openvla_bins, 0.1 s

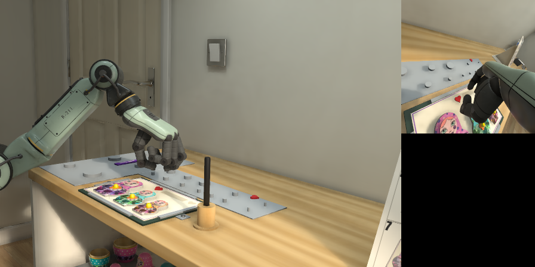R -100 94 1074, -2 98 18, 97 6 -23, 6, tips 23 38 128, 24 75 130, 8 52 90, -13 48 80. Camera 1140, 3 -98 -18

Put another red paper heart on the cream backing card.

130 128 128 128 126 128 19 127 127 128 127 130 128 128 128 128 128 128 128
